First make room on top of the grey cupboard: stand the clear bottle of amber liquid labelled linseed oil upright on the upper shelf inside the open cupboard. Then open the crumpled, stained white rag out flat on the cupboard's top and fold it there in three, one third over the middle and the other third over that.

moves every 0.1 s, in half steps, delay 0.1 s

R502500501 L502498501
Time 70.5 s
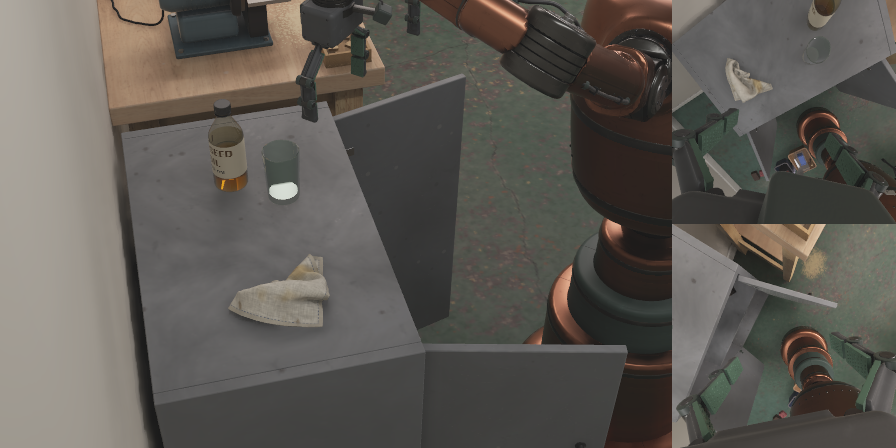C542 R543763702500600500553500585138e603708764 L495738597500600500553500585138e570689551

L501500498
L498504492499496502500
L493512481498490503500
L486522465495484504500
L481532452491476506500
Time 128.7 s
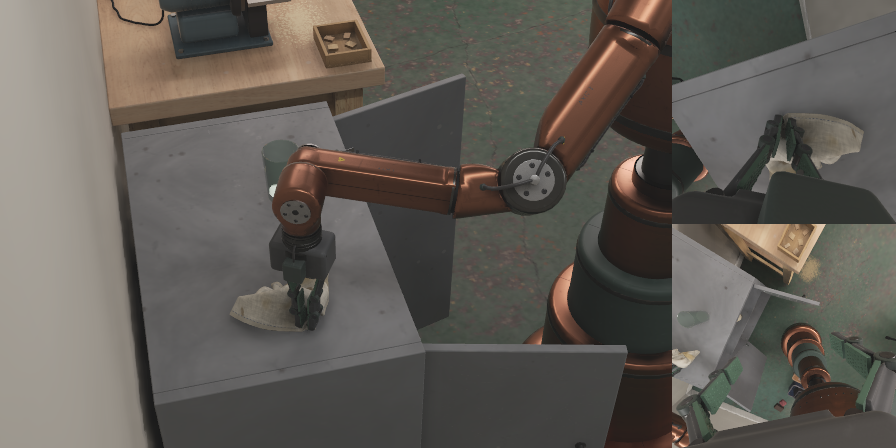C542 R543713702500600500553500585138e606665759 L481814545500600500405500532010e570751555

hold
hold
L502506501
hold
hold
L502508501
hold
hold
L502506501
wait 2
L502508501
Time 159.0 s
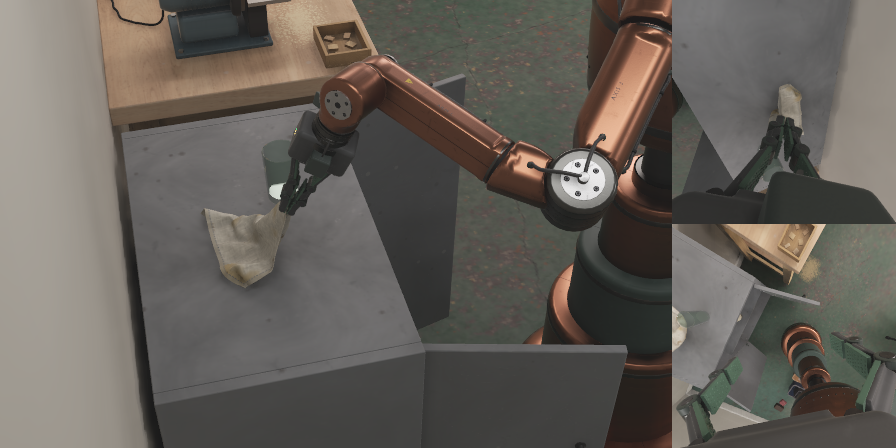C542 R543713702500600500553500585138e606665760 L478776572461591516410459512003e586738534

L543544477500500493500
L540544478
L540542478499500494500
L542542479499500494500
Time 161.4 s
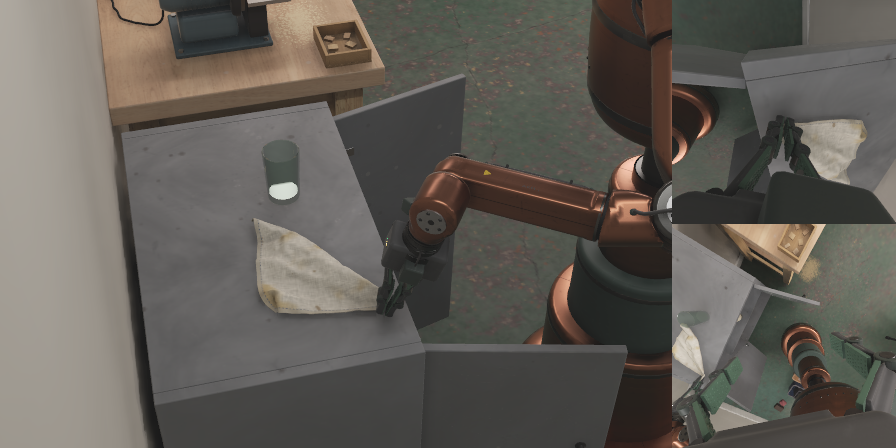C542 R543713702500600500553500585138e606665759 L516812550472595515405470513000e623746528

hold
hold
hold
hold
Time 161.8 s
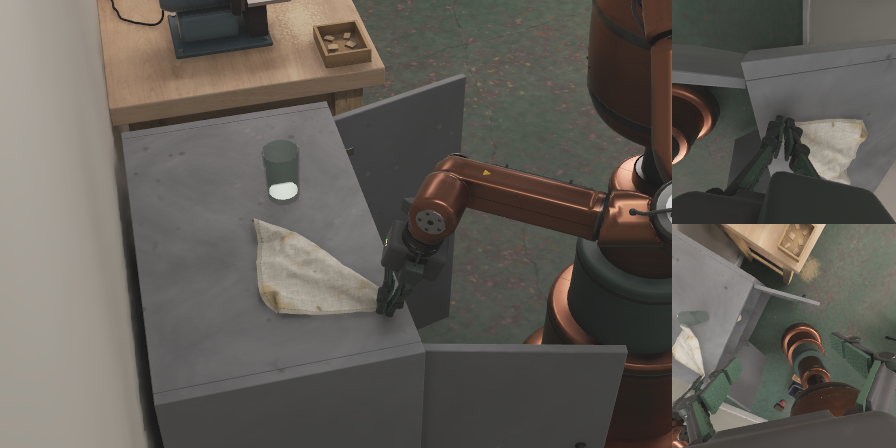C542 R543713702500600500553500585138e606665759 L516812550473595515405471513001e623746528

hold
hold
hold
hold
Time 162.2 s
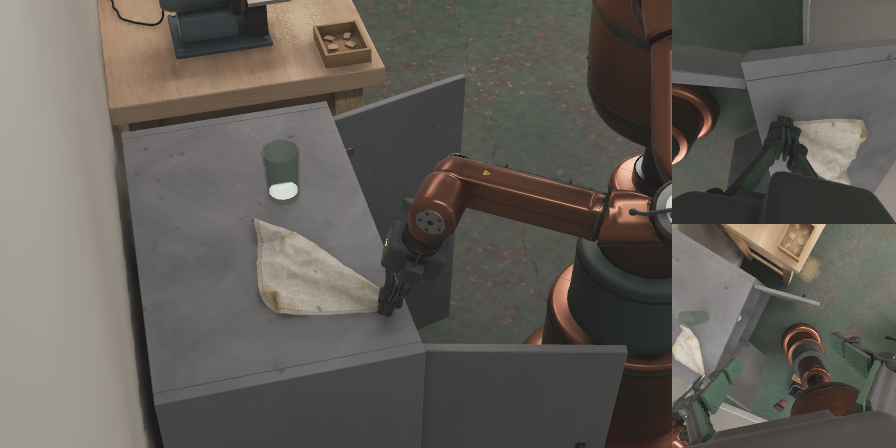C542 R543713702500600500553500585138e606665759 L516812550472595515405471513001e623746528

hold
hold
hold
L502502501
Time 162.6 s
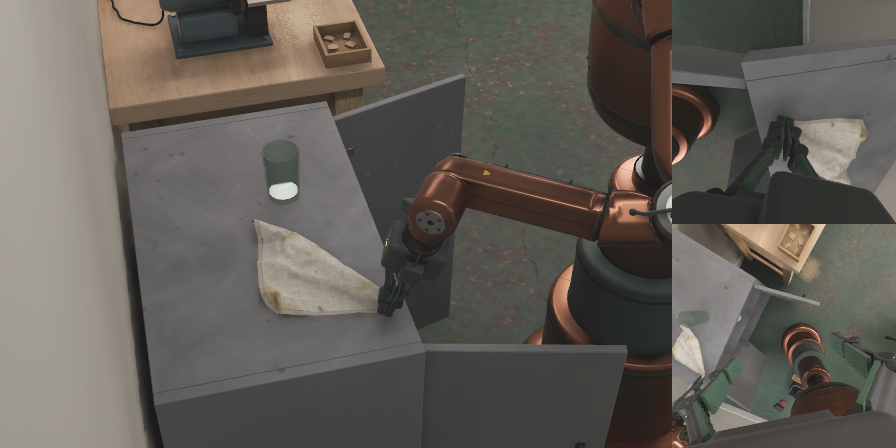C542 R543713702500600500553500585138e606665759 L516812550472595515405470513001e623746528

L502508501500500500535
hold
hold
hold
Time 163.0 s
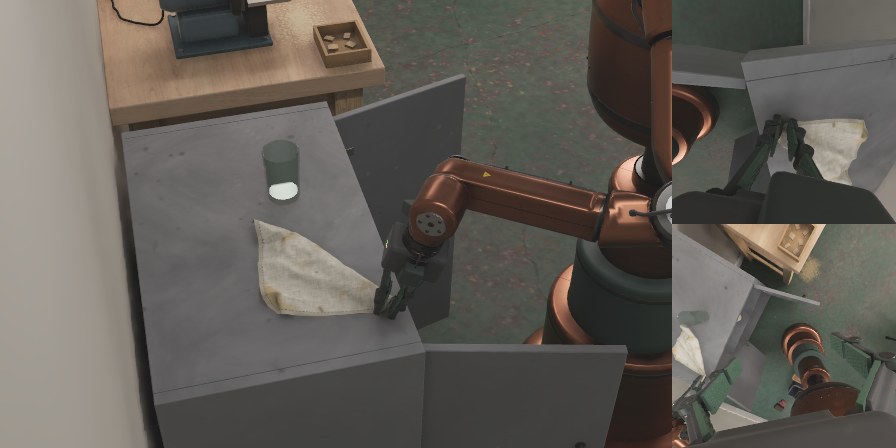C542 R543713702500600500553500585138e606665759 L516813550472595515405470513022e623746528

hold
hold
L500502500
hold
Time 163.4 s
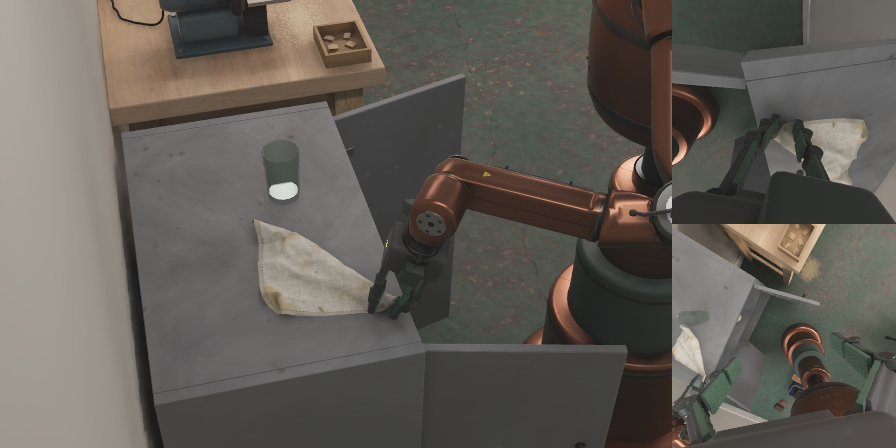C542 R543713702500600500553500585138e606665759 L516813550472595515405470513034e623746528

hold
L500492500500500500494
L498482499
L498464499
L498448499
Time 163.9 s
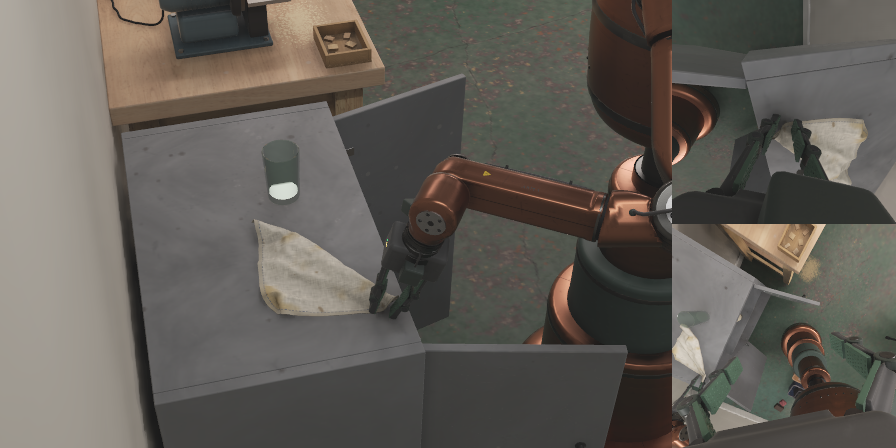C542 R543713702500600500553500585138e606665759 L516811549472595515405471513030e623745527

L497434501501498498500
L494428501499496497500
L485426509498492496500
L475430517497488493500e453472489
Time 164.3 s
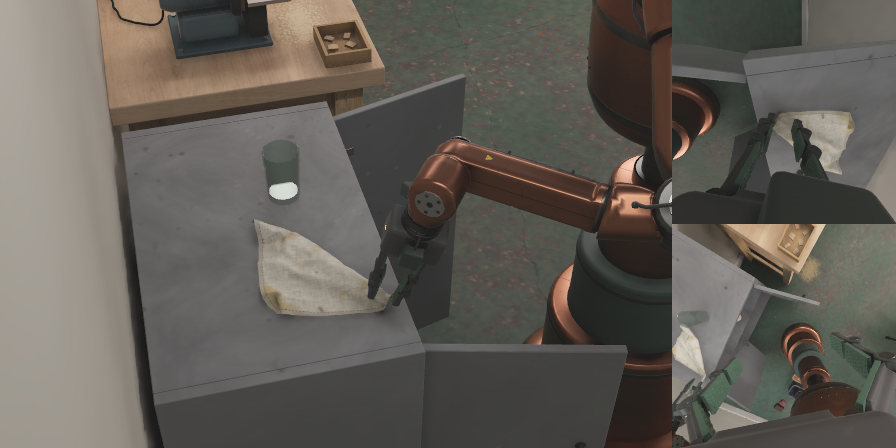C542 R543713702500600500553500585138e606665759 L515800550473595514405471511030e621741525

L462438526497486493500
L456448532498486492500
L451456536497488493500
L449458539497488493500
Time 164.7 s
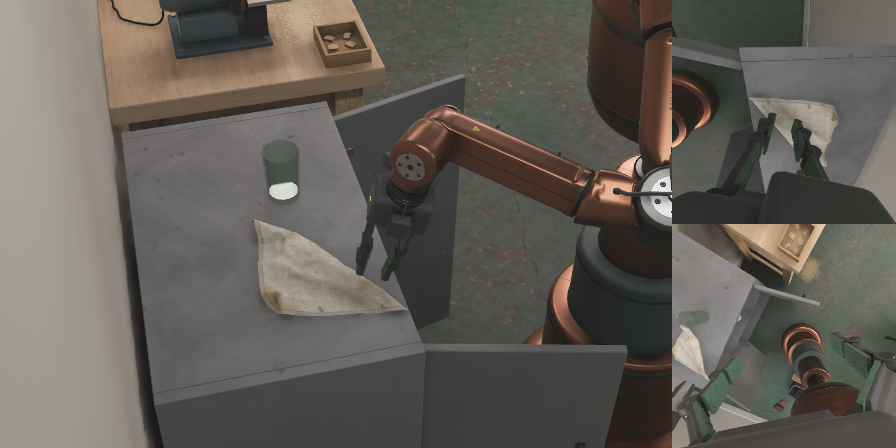C542 R543713702500600500553500585138e606665759 L509790554476596511403475504030e609737524

L445464541497488493500
L443468542497488493500
L438474541499486494500
L435478539498486496500
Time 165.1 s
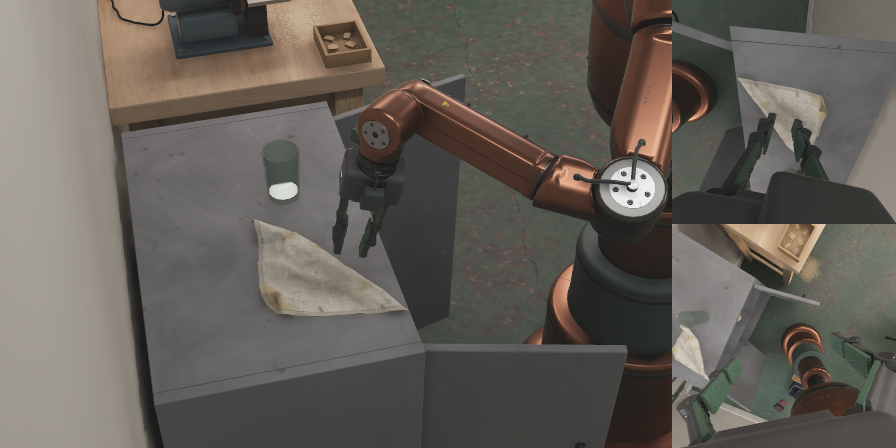C542 R543713702500600500553500585138e606665759 L499784561479598507402480497030e594735528

L435482539498484496500
L435484539496484495500
L435488539496484495500e420484540
L434490541498484496500
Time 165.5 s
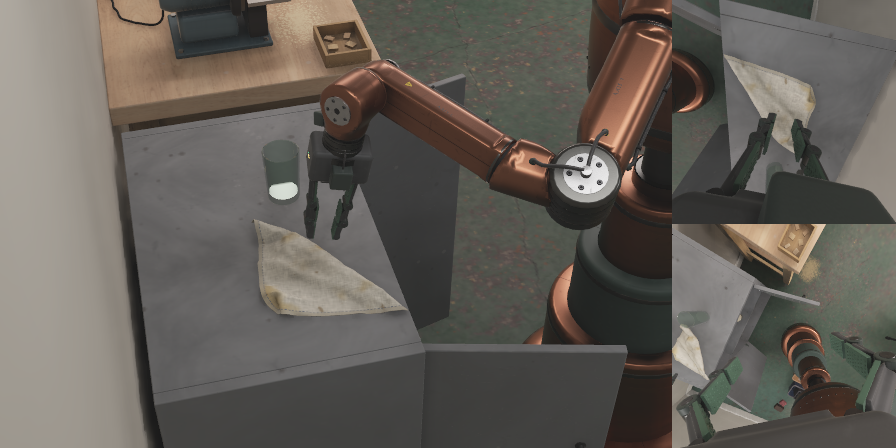C542 R543713702500600500553500585138e606665759 L487781568482598504402483488030e579733534

L434492541498486496500
L434490541498486496500
L438492534498486496500
L445496531498488499500
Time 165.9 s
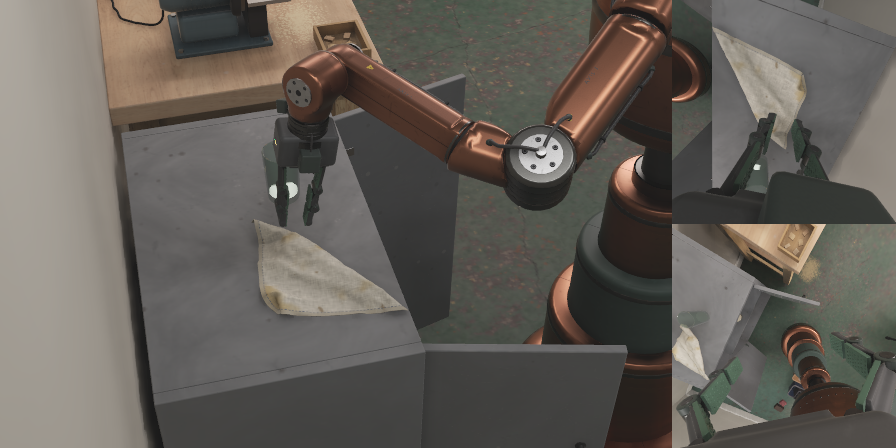C542 R543713702500600500553500585138e606665759 L475780575486599501403486479030e565731544

L457498523498490499500
L470496514
L483496508500496500500
hold
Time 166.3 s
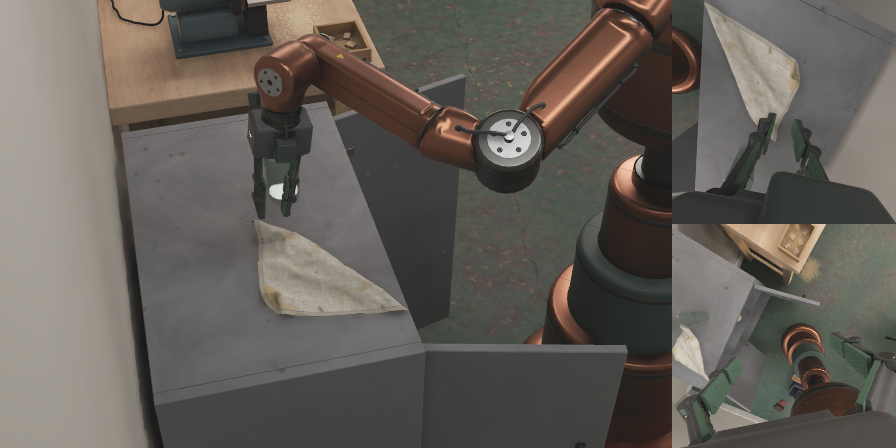C542 R543713702500600500553500585138e606665759 L467779578487599499404488473030e558730550

hold
hold
L503502492500500500506
L506506483500502500500
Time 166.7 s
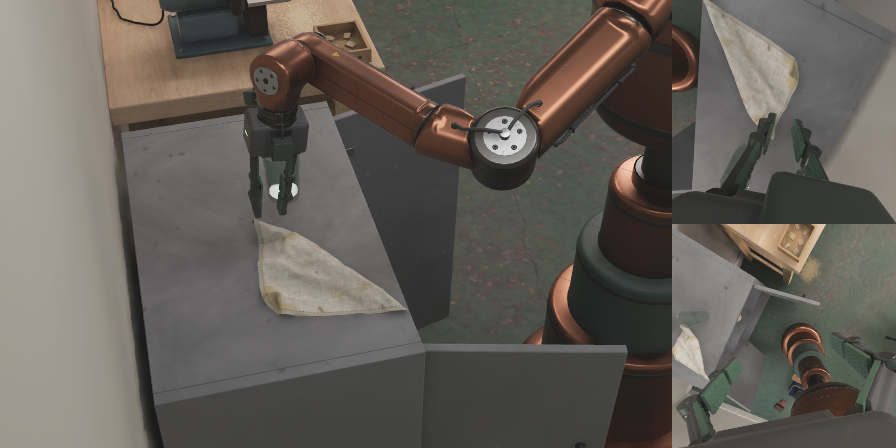C542 R543713702500600500553500585138e606665760 L467779578487599499405487473030e558730550

L509512470499504497500
L510518461
L511526453499506494500
L512532448500506493500
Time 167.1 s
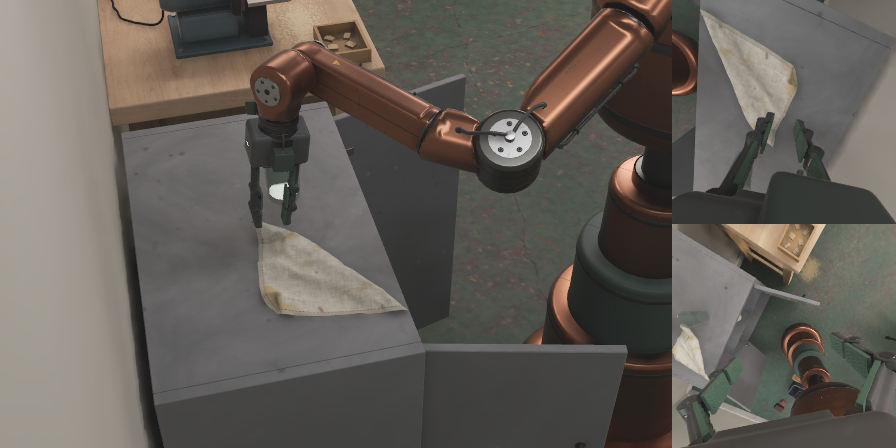C542 R543713702500600500553500585138e606665760 L468783572489599499404489475036e561730548

L512538448500508493500
L512542448500506493500
L512546451500508493500
L511546453500508493500
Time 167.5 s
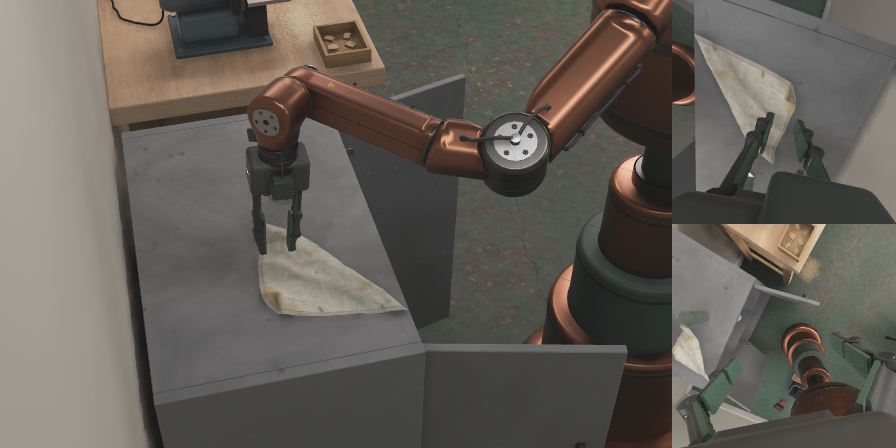C542 R543713702500600500553500585138e606665760 L470790563494600500402494480036e562731546

L511550457500508493500
L510554461500508493500
L509558468499506494500
L505556473
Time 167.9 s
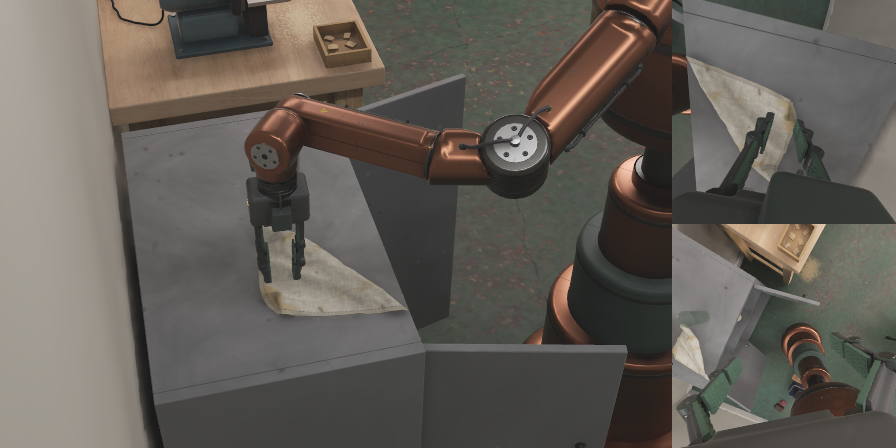C542 R543713702500600500553500585138e606665760 L472800556499600501401499484036e562732547

L505554477498502499500
L505550482
L503540488
L500528493
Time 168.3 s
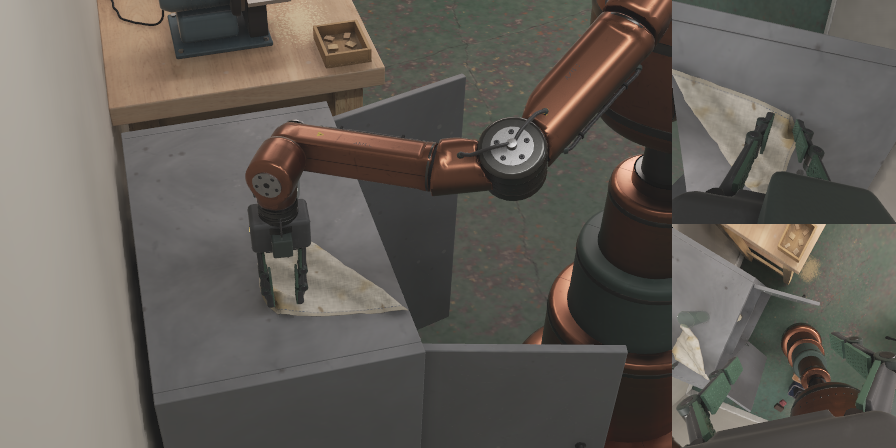C542 R543713702500600500553500585138e606665760 L472809552499600500401499485036e562735549

L500516496
hold
hold
hold
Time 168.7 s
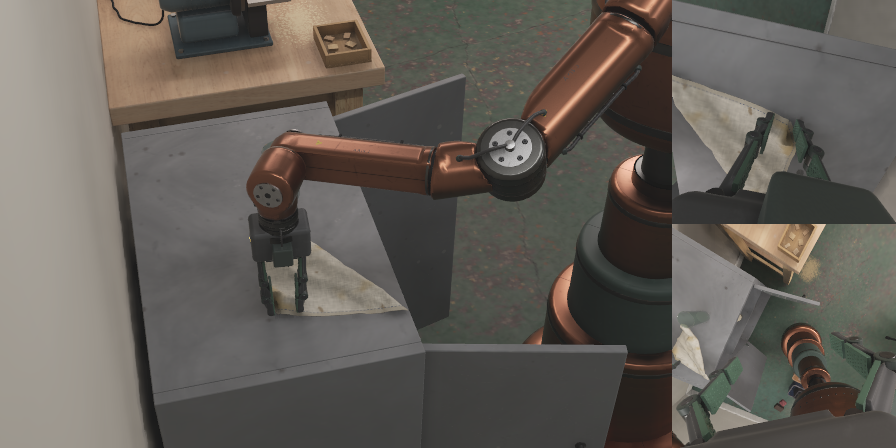C542 R543713702500600500553500585138e606665760 L472811551499600500401499485036e562736550

L502498501
hold
hold
L502498501
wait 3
L502502501
L502506501
L502510501
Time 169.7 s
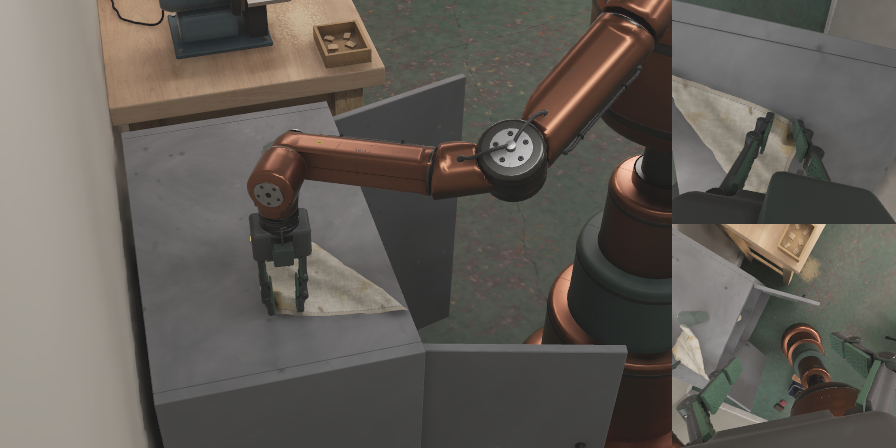C542 R543713702500600500553500585138e606665759 L472811551499600500401499485036e562736550

L502510501e496496502
L502508501
L502506501
L502508501501500498500
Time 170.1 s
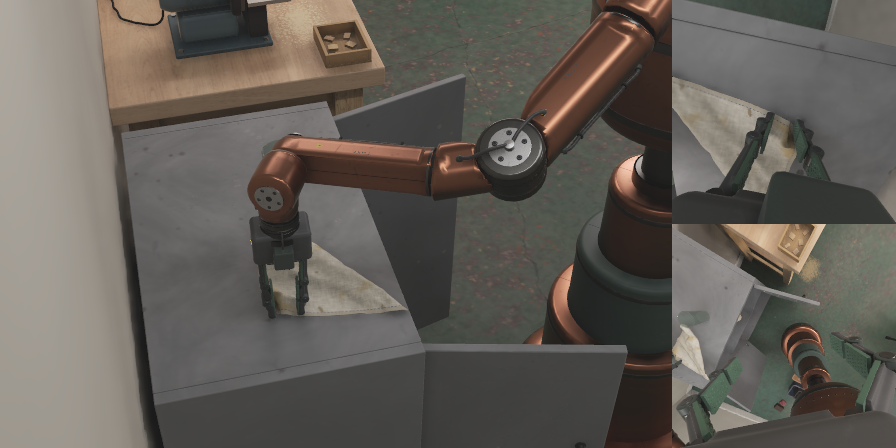C542 R543713702500600500553500585138e606665760 L472813551499600500401499485036e562735550

L501508503
L499508502
L500500500
hold
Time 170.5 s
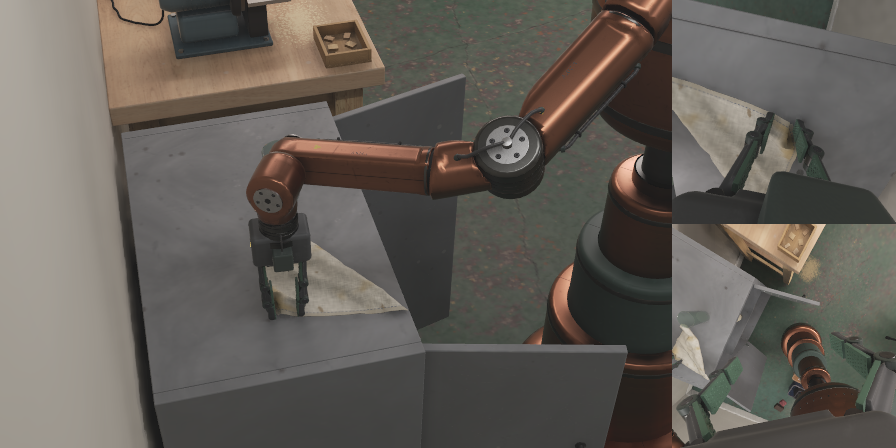C542 R543713702500600500553500585138e606665760 L472814551500600500401500485036e561736552

hold
hold
hold
hold
hold
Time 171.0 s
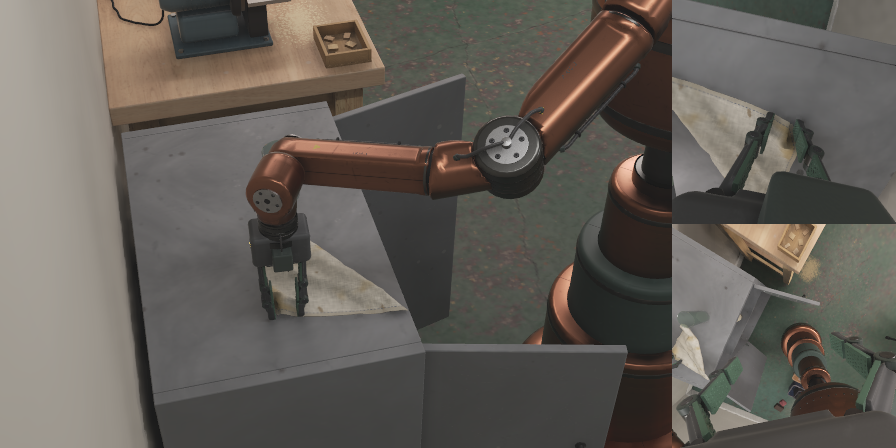C542 R543713702500600500553500585138e606665760 L472814551500600500401500485036e561735551

L501500503
L501502503
L501504503
hold
L502506501
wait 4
L502506501500498500494
hold
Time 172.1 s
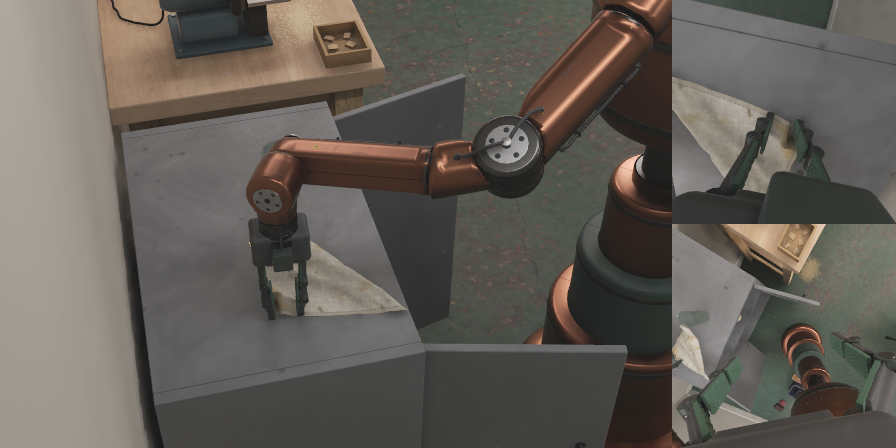C542 R543713702500600500553500585138e606665760 L472814552500600500401500485036e561736552

hold
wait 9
L500508500
L500506500
hold
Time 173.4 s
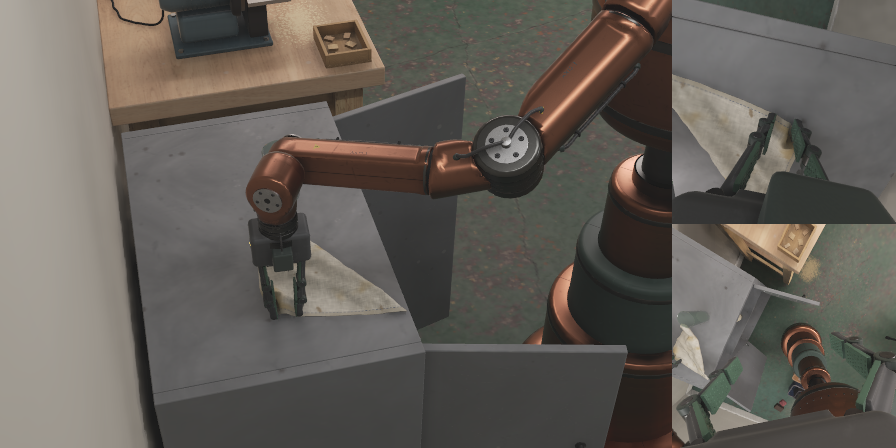C542 R543713702500600500553500585138e606665760 L472814552500600500401500484030e561736552

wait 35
L502508501499500502496
hold
L502506501
hold
L500506500
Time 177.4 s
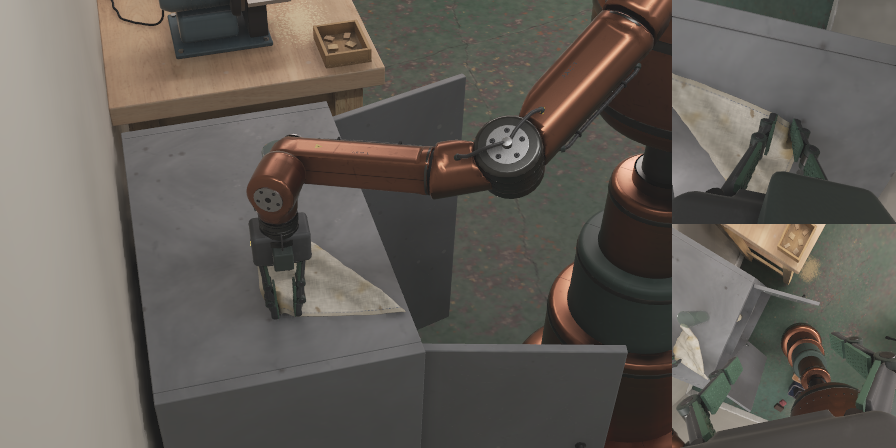C542 R543713702500600500553500585138e606665760 L472814552500600500401500485026e561736551

hold
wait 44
L500506500500500500495
hold
hold
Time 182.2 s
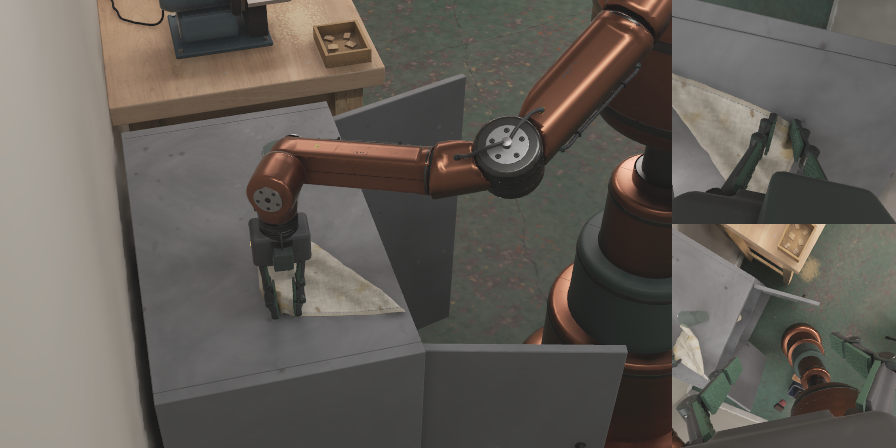C542 R543713702500600500553500585138e606665760 L472814552500600500401500485022e561736552

hold
hold
hold
hold
L502506501
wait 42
L500508500500500500496
hold
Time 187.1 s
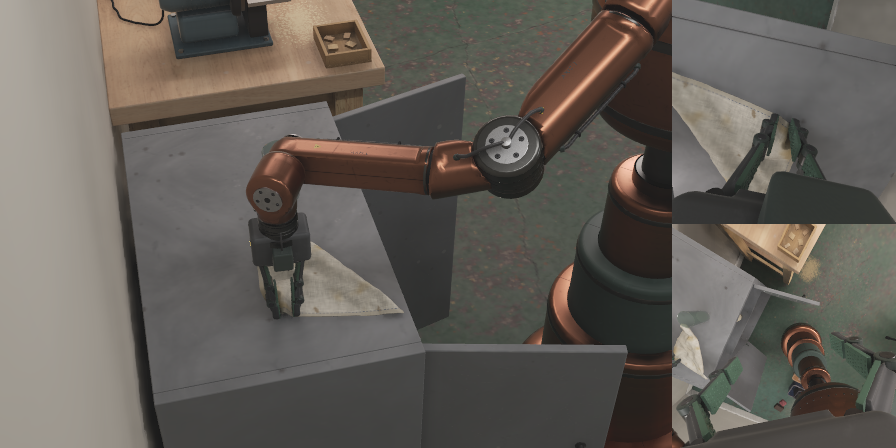C542 R543713702500600500553500585138e606665760 L472814552500600500401500485021e561736552

L502506501
hold
hold
L502506501
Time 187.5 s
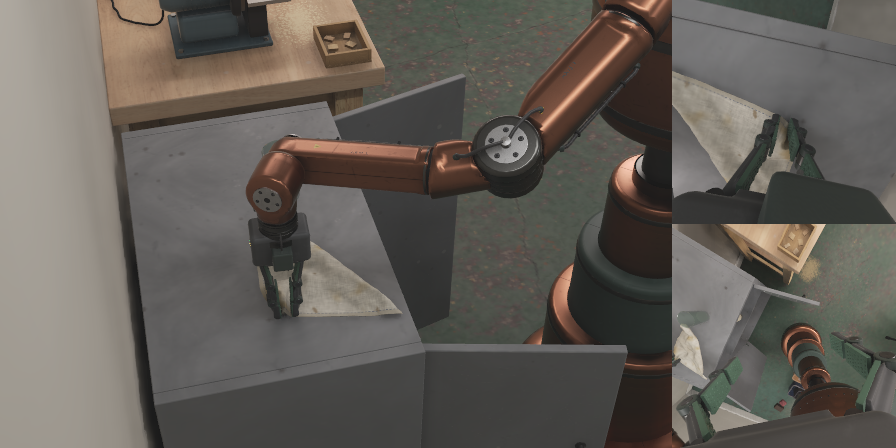C542 R543713702500600500553500585138e606665760 L472814552500600500401500485017e561736552

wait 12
L502508501
hold
L502506501
hold
hold
hold
hold
hold
hold
hold
hold
hold
hold
L502508501
hold
L502506501
hold
hold
hold
hold
hold
hold
hold
hold
hold
hold
L502508501
hold
L502506501
hold
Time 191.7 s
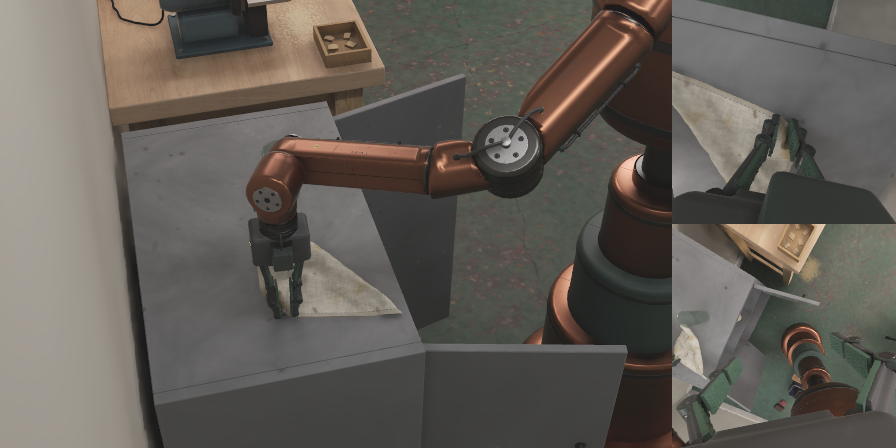C542 R543713702500600500553500585138e606665760 L472814552500600499401500485017e561736552

hold
hold
L502506501502500501495
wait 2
L500506500
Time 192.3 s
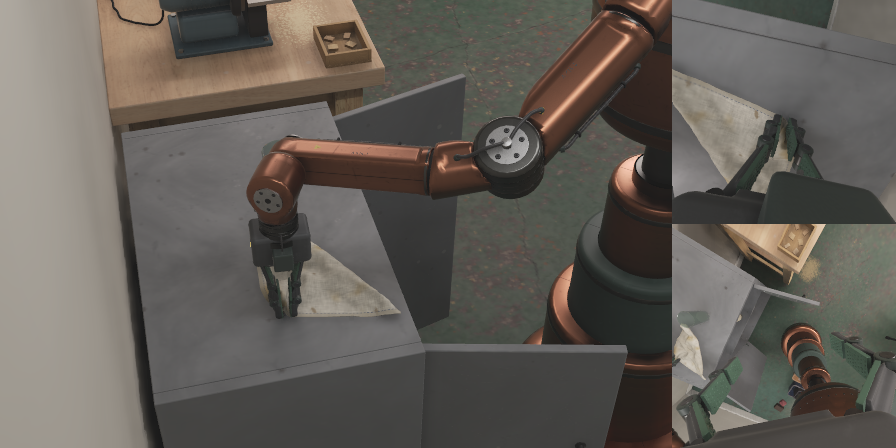C542 R543713702500600500553500585138e606665760 L472814552500600500401500485012e561736552

hold
hold
hold
hold
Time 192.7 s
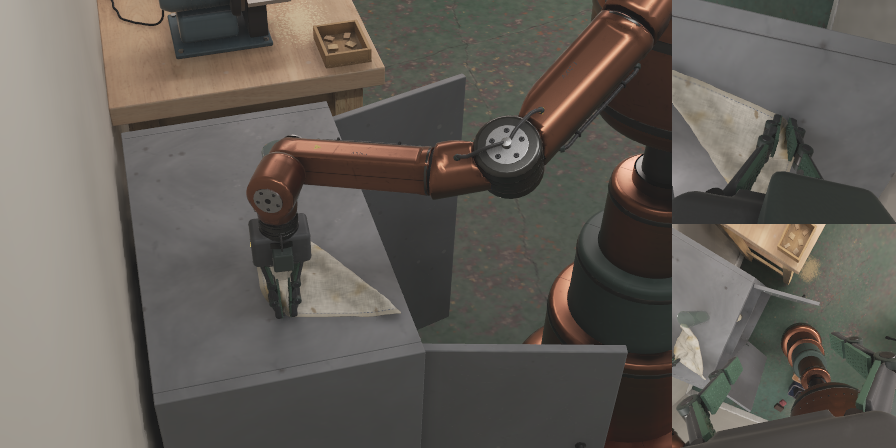C542 R543713702500600500553500585138e606665760 L472814552500600500401500485012e561736552

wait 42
L500508500500500500497
hold
L502506501
hold
hold
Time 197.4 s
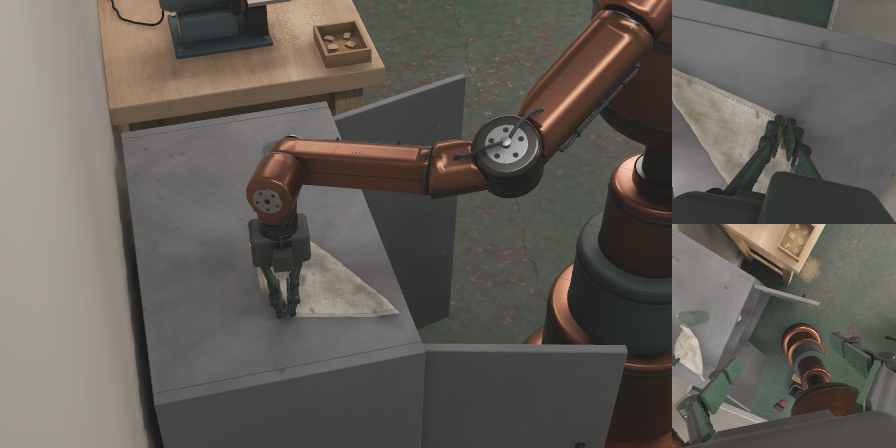C542 R543713702500600500553500585138e606665760 L472814552500600500401500485008e561736552

hold
L502506501
hold
hold
hold
hold
hold
L502508501
hold
L502506501
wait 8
L502508501
hold
L502506501
hold
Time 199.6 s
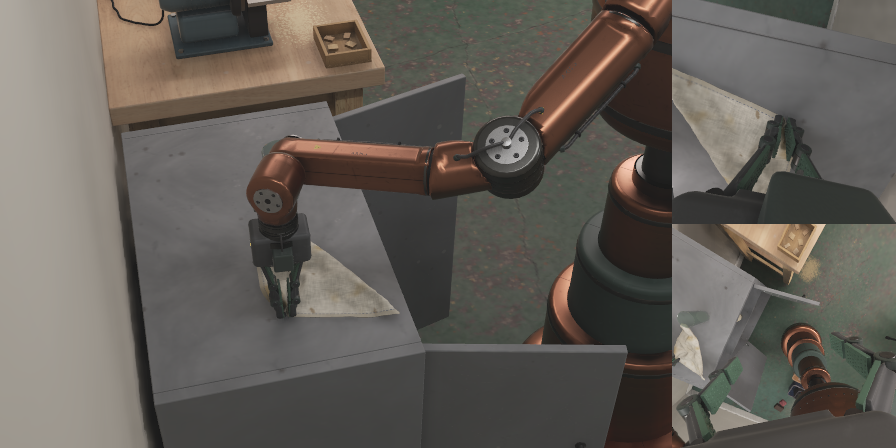C542 R543713702500600500553500585138e606665760 L472814552500600500401500485008e561736552

hold
hold
hold
hold
hold
hold
hold
L502508501
hold
L502506501
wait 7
L502508501
hold
L502506501
hold
hold
hold
L502508501500500500497
hold
L502506501
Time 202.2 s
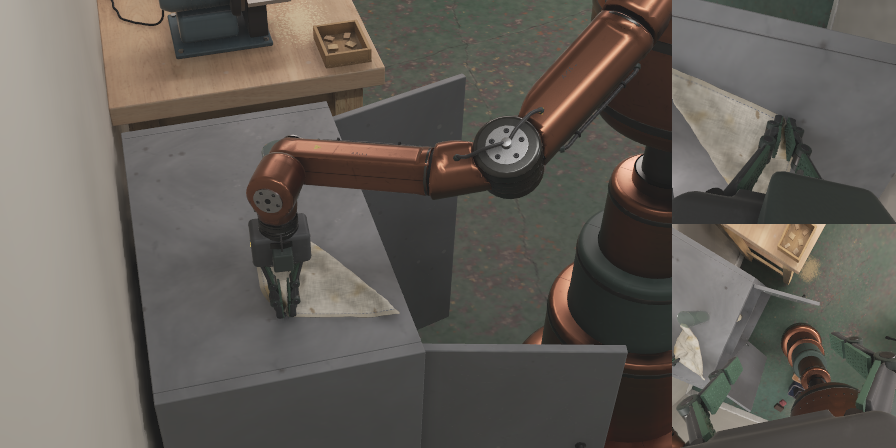C542 R543713702500600500553500585138e606665760 L472814552500600500401500485006e561736552

hold
hold
L500506500
hold
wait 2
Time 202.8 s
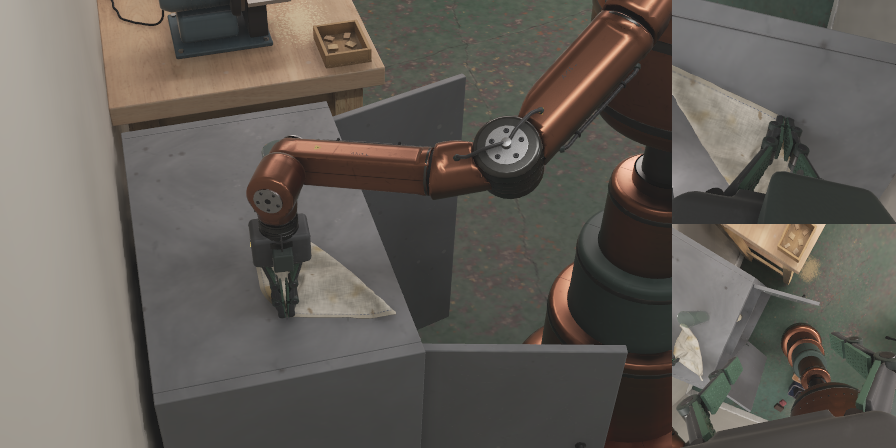C542 R543713702500600500553500585138e606665760 L472814552500600500401500485002e561736552

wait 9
L500508500
hold
L500506500
hold
hold
hold
hold
hold
hold
hold
L502508501
hold
L502506501
hold
hold
hold
hold
hold
hold
L500508500
hold
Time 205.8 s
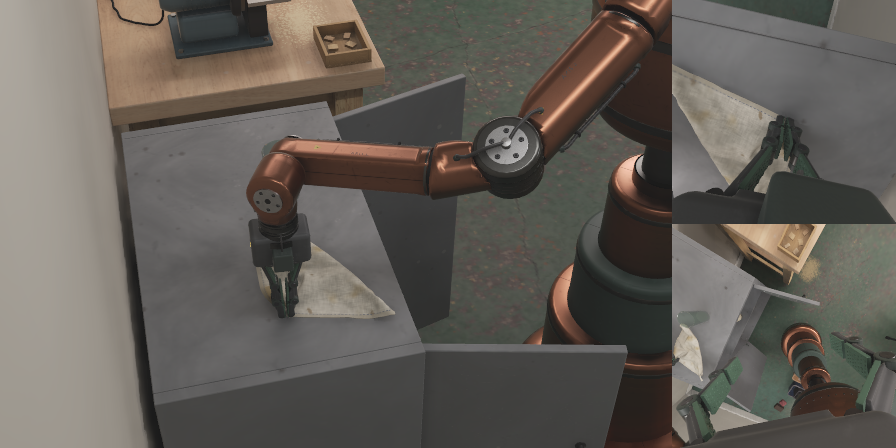C542 R543713702500600500553500585138e606665760 L472814552500600500401500485002e561736552

L502506501
hold
hold
hold
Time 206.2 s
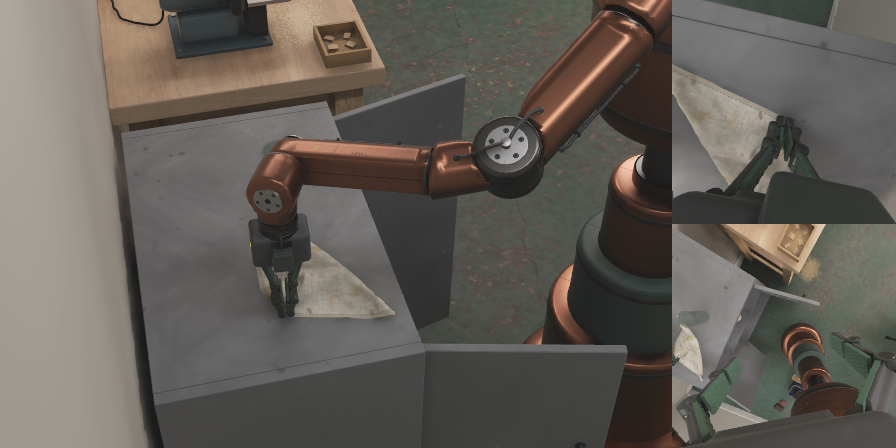C542 R543713702500600500553500585138e606665760 L472814552500600500401500485002e561736552

L502508501
hold
L502506501
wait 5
L500508500
hold
L502506501
hold
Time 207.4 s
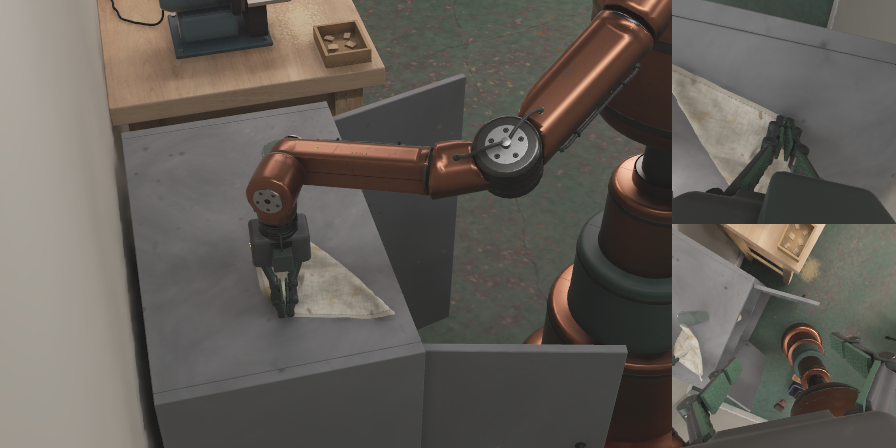C542 R543713702500600500553500585138e606665760 L472814552500600500401500485002e561736552

hold
hold
L502508501
hold
L502506501
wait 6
L501500503
L502492504
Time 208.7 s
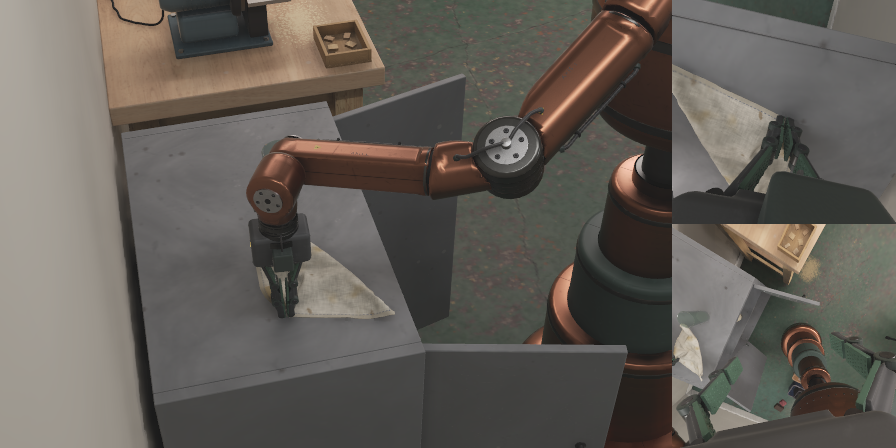C542 R543713702500600500553500585138e606665760 L472814552500600500401500485002e561736552

L504480505
L507466504
L510454506
L514448511
